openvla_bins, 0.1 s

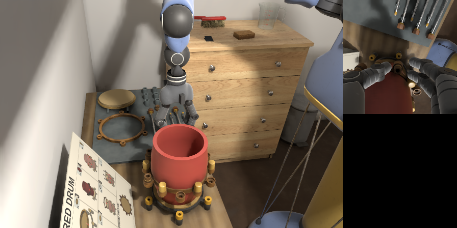R 16 52 963, 0 85 52, 91 -21 34, 35, tips 0 -30 177, 15 28 178, -15 28 178. Base. Camera 782, 3 -81 -58

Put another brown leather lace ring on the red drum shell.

126 119 143 128 139 136 60 128 128 128 128 128 128 128 128 128 128 128 128
